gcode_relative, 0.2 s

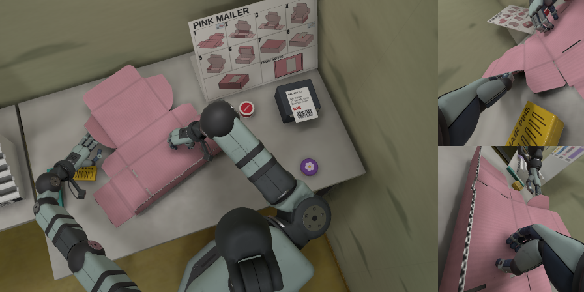R 495 -158 815, 0 -1 -100, 71 70 0, 33, tips 13 16 104, 18 62 105, 3 62 105, -10 63 102. L 661 90 819, 12 -27 -96, -39 87 -30, 33, tips 43 -73 64, 21 -111 91, 4 -124 91, -15 -119 85. Base. Camera 75 55 2143, 24 -22 -95, -66 -75 0

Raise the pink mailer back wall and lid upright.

T1 G91 G1 X0.0 Y0.0 Z0.0 A0.0 B0.0 C0.0 S34.4
T1 M100 (middle) 1.3 0.6 0.0
T2 G91 G1 X-1.1 Y0.3 Z11.1 A-0.2 B-0.4 C-3.7 S35.1
